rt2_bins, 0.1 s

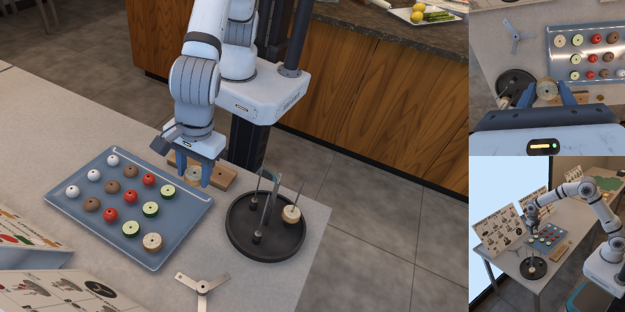R 581 251 206, 0 0 -100, 10 -99 0, 46. Base. Camera 931 534 708, -63 -35 -70, -57 82 10

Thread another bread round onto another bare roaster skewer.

0 122 142 131 128 128 128 156 128 128 128
